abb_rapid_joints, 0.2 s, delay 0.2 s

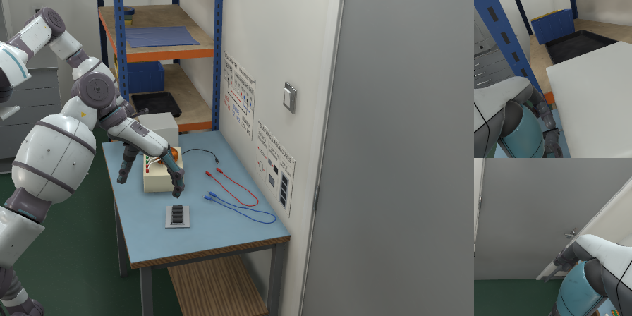R joints 79 32 -41 115 48 -113 53, 655 -111 1304, 0 0 -100, 100 0 0, 119, tips 21 -13 152, 30 130 154, 6 130 155. L joints 74 107 -117 98 40 -57 157, 145 913 845, 17 18 -97, 60 -80 -5, 0, tips 25 -43 134, 28 -70 136, 9 -56 79. Torso joints 555. Base. Camera 1094 -1122 1974, -19 86 -48, 97 24 4
T_ROB_R: MoveAbsJ [78.5,32.2,-41.1,115.4,48.4,-113.3,52.9], vmax, fine, tool0;
T_ROB_R: g_MoveTo 119.0;
T_ROB_R: Set_thumb [21.3,-13.5,151.9];
T_ROB_R: Set_index [29.9,129.6,153.6];
T_ROB_R: Set_middle [5.8,130.2,154.5];
T_ROB_L: MoveAbsJ [73.5,107.2,-117.5,98.3,39.6,-57.1,156.7], vmax, fine, tool0;
T_ROB_L: g_MoveTo 0.0;
T_ROB_L: Set_thumb [24.9,-43.2,134.5];
T_ROB_L: Set_index [28.0,-69.5,136.3];
T_ROB_L: Set_middle [8.7,-55.9,78.8];
Set_torso [555.1];
Set_base [0.0,0.0,0.0];

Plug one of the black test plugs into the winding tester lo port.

T_ROB_R: MoveAbsJ [78.5,32.1,-41.1,115.3,48.3,-113.2,52.8], vmax, fine, tool0;
T_ROB_R: Set_thumb [21.3,-13.4,152.0];
T_ROB_L: MoveAbsJ [73.6,106.8,-117.2,97.7,40.1,-57.2,156.3], vmax, fine, tool0;
T_ROB_L: Set_thumb [26.7,-53.7,129.5];
T_ROB_L: Set_index [29.0,-60.1,130.8];
T_ROB_L: Set_middle [8.7,-55.9,78.9];
